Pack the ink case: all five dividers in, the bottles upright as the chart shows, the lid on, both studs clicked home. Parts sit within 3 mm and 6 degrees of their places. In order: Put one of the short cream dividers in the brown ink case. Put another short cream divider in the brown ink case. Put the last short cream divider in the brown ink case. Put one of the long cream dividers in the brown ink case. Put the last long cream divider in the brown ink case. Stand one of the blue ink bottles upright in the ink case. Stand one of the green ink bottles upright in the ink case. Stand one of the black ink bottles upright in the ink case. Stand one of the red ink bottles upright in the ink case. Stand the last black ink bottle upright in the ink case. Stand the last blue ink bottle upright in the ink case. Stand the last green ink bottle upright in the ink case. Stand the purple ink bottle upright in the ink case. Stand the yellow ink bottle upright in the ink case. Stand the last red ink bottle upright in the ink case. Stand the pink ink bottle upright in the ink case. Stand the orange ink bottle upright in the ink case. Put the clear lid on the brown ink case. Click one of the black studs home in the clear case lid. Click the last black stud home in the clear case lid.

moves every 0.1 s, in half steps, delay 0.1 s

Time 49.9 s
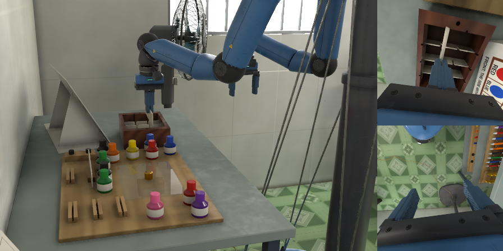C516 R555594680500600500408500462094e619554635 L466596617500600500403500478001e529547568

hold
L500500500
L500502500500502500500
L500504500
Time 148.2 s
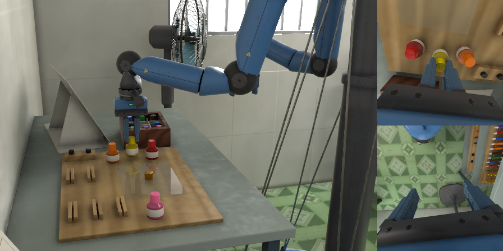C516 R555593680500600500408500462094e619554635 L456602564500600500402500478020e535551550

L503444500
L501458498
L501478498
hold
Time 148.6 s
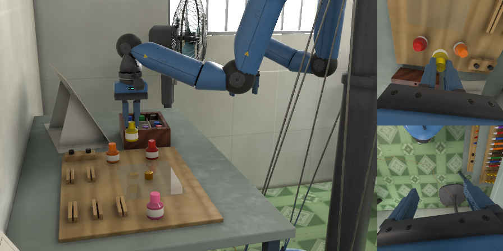C516 R555593680500600500408500462094e619554635 L456591564500600500402500478020e533550550

hold
L501492523
L502484548
L505488579
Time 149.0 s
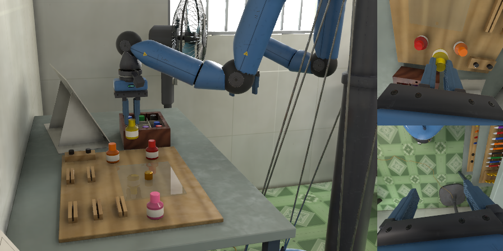C516 R555593680500600500408500462094e619554635 L457589568500600500402500478020e533550552

L508496606
L511498616
L512496614
L511496609
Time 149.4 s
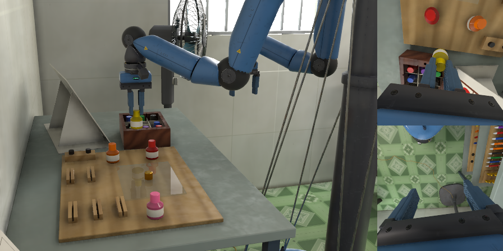C516 R555593680500600500408500462094e619554635 L458588590500600499402500478020e529548559

L509496602
L506500588
L505506572
L502514546
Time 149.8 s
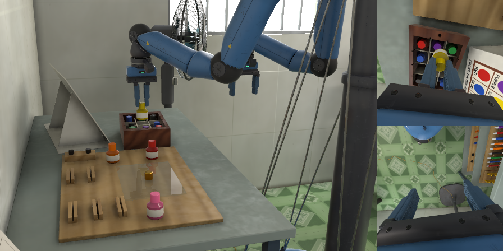C516 R555593680500600500408500462094e619554635 L460588611500600499402500478020e526545568

L498516520
L498510506
hold
L501500498
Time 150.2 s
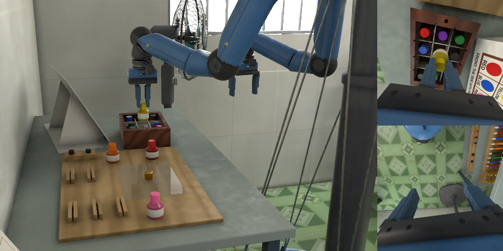C516 R555593680500600500408500462094e619554635 L460591616500600500402500478020e525545569

hold
L500500500
L502502501
L503506500
L504516498
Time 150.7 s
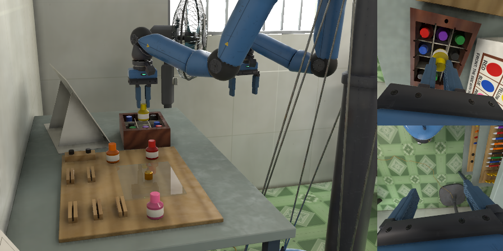C516 R555593680500600500408500462094e619554635 L460591616500600500402500478020e526545569

L501526498
L501536498
L501540498
L501540498
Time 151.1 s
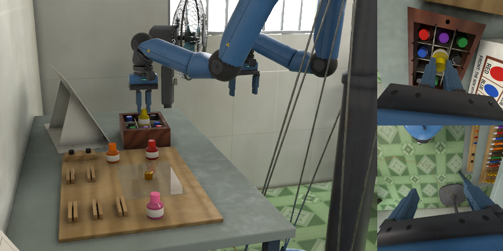C516 R555593680500600500408500462094e619554635 L461598616500600500402500478020e526546568

L500538500
L500534500
L500526500
L500514500
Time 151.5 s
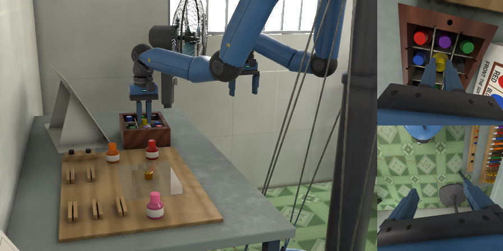C516 R555593680500600500408500462094e619554635 L461606616500600500402500478020e527546568

hold
hold
hold
L500500500
L499502502498500499514
